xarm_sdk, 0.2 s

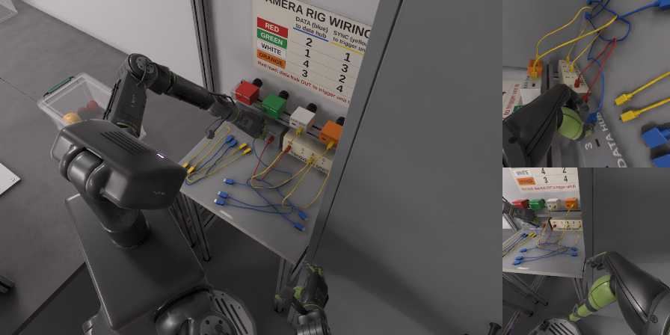R 312 -144 135, -14 61 -78, 98 22 0, 96, tips 15 -12 123, 21 106 124, 4 106 125, -13 107 122, -28 104 102. L 549 393 59, 53 22 -82, -35 94 2, 13, tips 15 -27 124, 15 -67 126, 6 -42 72, -10 -40 62, -22 -40 57. Base. Camera 61 -356 1085, 30 50 -81, 85 -53 -1
right.set_servo_cartesian([311.7, -144.3, 135.5, -179.6, -38.8, 102.3])
right.set_gripper_position(850)
right.move_thumb(15.0, -12.0, 123.1)
right.move_index(21.1, 105.7, 124.2)
right.move_middle(4.0, 106.2, 125.3)
right.move_ring(-12.5, 106.7, 121.6)
right.move_little(-28.1, 104.4, 102.2)
left.set_servo_cartesian([548.8, 392.7, 58.5, 178.3, 35.2, -160.7])
left.set_gripper_position(115)
left.move_thumb(15.2, -26.6, 124.2)
left.move_index(14.9, -66.8, 125.5)
left.move_middle(6.2, -42.4, 72.4)
left.move_ring(-9.8, -40.1, 62.4)
left.move_little(-21.9, -40.1, 56.8)
base.move(0.0, 0.0, 0.0)

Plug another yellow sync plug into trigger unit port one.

right.set_servo_cartesian([311.8, -144.3, 135.4, -179.7, -38.9, 102.3])
left.set_servo_cartesian([533.1, 386.8, 67.4, 178.2, 36.1, -161.8])
left.set_gripper_position(111)
left.move_thumb(15.1, -27.4, 124.2)
left.move_index(15.2, -66.5, 125.6)
left.move_middle(5.9, -43.0, 73.5)
left.move_ring(-9.8, -40.2, 63.9)
left.move_little(-21.7, -39.6, 58.2)
